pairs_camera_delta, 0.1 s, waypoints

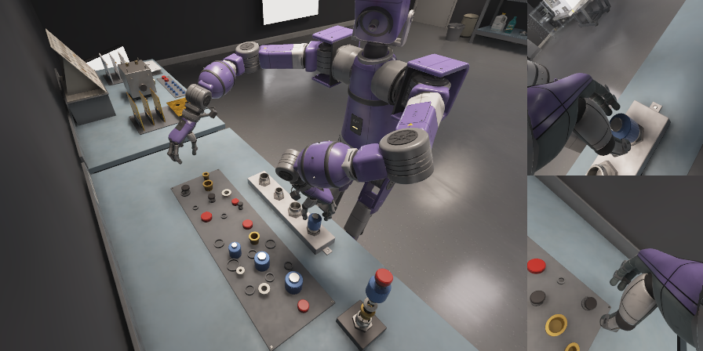R -287 -73 1058, 2 76 65, -73 46 -51, 50, tips 15 14 124, 24 80 126, 7 80 125, -10 40 66. L 166 129 908, -7 76 65, -99 2 -12, 50, tips 16 -14 124, 24 -80 125, 6 -79 125, -10 -41 65. Base. Camera 789, -2 -76 -65

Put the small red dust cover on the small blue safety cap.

R: position x=+1 y=+1 z=-1 rotation rx=-0.1 ry=-0.3 rz=-0.1 grip=-1 thumb thumb_x=+0 thumb_y=+0 thumb_z=+0 index index_x=+0 index_y=-1 index_z=+0 middle middle_x=+0 middle_y=+0 middle_z=+0 ring ring_x=+0 ring_y=+0 ring_z=-1 | L: position x=-1 y=-12 z=-16 rotation rx=+0.9 ry=-24.0 rz=-26.5 grip=-1 thumb thumb_x=+2 thumb_y=+1 thumb_z=+0 index index_x=+0 index_y=+0 index_z=+0 middle middle_x=+0 middle_y=+0 middle_z=+0 ring ring_x=+0 ring_y=+0 ring_z=+0 | base forward=-1 left=+0 turn_left=+0.0
